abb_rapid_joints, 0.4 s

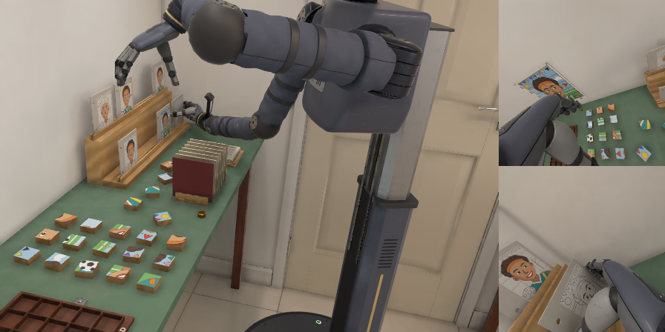R joints 17 8 70 59 -36 14 109, 432 -729 879, 92 -39 -8, -39 -92 0, 96, tips 15 -20 118, 21 114 119, 4 113 121, -13 114 118, -28 106 101. L joints 99 16 -85 106 64 -94 88, 508 -30 1182, 0 0 -100, -100 0 0, 96, tips 15 12 123, 21 -106 124, 4 -106 125, -13 -107 122, -28 -104 102. Torso joints 794. Base. Camera 466 1025 1470, -17 -89 -42, -98 15 8
T_ROB_R: MoveAbsJ [16.8,8.5,70.0,59.2,-36.1,14.3,108.9], vmax, fine, tool0;
T_ROB_R: g_MoveTo 96.0;
T_ROB_R: Set_thumb [15.2,-19.9,118.3];
T_ROB_R: Set_index [21.4,114.4,119.3];
T_ROB_R: Set_middle [3.7,112.7,121.4];
T_ROB_R: Set_ring [-12.6,114.1,118.0];
T_ROB_R: Set_little [-28.4,105.5,101.5];
T_ROB_L: MoveAbsJ [99.4,15.6,-85.1,105.7,63.7,-94.2,88.0], vmax, fine, tool0;
T_ROB_L: g_MoveTo 96.0;
T_ROB_L: Set_thumb [15.0,12.0,123.1];
T_ROB_L: Set_index [21.1,-105.6,124.2];
T_ROB_L: Set_middle [4.0,-106.2,125.3];
T_ROB_L: Set_ring [-12.6,-106.9,121.5];
T_ROB_L: Set_little [-28.2,-104.4,102.2];
Set_torso [794.1];
Set_base [0.0,0.0,0.0];

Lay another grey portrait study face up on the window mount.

T_ROB_R: MoveAbsJ [15.7,7.7,69.1,62.0,-35.2,13.8,110.3], vmax, fine, tool0;
T_ROB_R: Set_thumb [15.1,-12.7,120.8];
T_ROB_R: Set_index [20.4,105.5,122.5];
T_ROB_R: Set_middle [3.7,108.7,122.4];
T_ROB_R: Set_ring [-12.6,110.1,119.0];
T_ROB_R: Set_little [-28.2,105.7,101.6];
T_ROB_L: MoveAbsJ [99.4,15.7,-85.1,105.8,63.7,-94.2,88.0], vmax, fine, tool0;
